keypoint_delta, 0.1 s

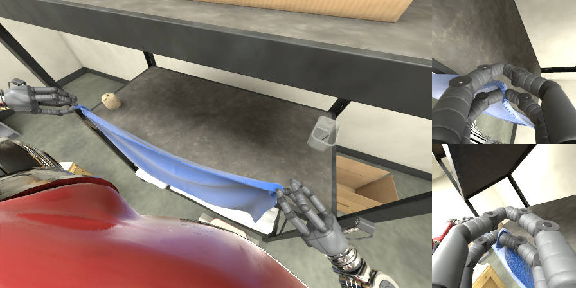R 181 367 126, -56 -23 79, 62 52 59, 0, tips 18 -2 147, 18 6 149, -18 1 143, -18 -14 149. L -540 367 457, 72 47 51, 54 -84 1, 0, tips 18 4 146, 18 -5 148, -18 -8 143, -18 8 145. Head 25 54. Camera 1436, 0 81 58, 100 0 0

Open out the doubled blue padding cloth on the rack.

R500500500t500532477i500453461m500465474r500548464 L500500500500499500500499500t500469478i500545462m500534477r500464473
